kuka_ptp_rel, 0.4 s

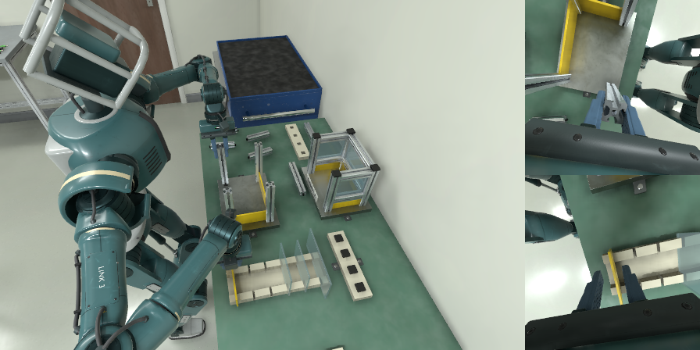R joints 96 85 -107 136 -93 76 -39, 296 -288 98, 1 14 -99, 100 -1 1, 32. L joints 82 41 -74 131 93 -88 -1, 317 76 182, 0 -24 -97, -100 1 0, 25. Torso joints 434. Base. Camera 302 -679 857, 14 67 -73, 98 -21 0

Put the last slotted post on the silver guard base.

L: PTP_REL {A1 -1.03, A2 0.52, A3 -0.74, A4 0.34, A5 -1.38, A6 0.66, A7 -0.38}
L: GRIP(0.3)
